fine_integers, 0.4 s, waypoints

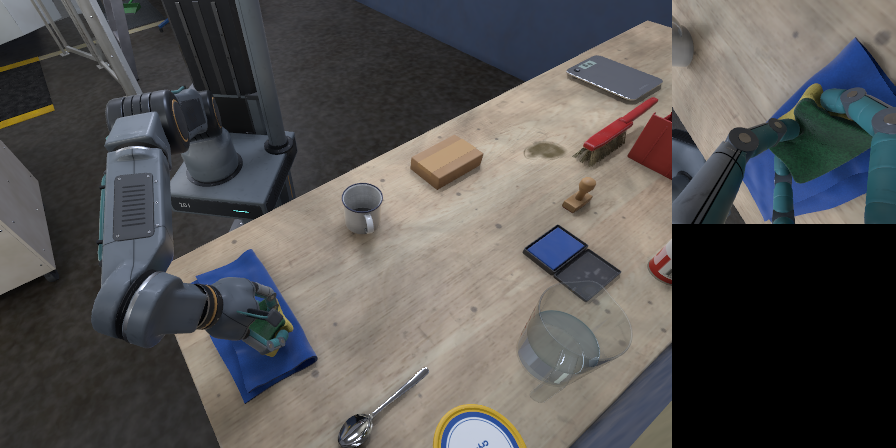R 538 357 80, -46 33 -83, 67 -48 -56, 46, tips 0 7 143, 39 21 146, -37 20 146. Camera 810 558 662, -62 -17 -76, -19 98 -6
53761,35728,8034,-22949,-11862,3638,4600,0,700,14257,3923,2061,14601,-3658,2000,14626

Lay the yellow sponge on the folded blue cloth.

54588,34869,6996,-22862,-12126,3756,3112,0,1036,14025,2951,1715,14473,-2633,1543,14424
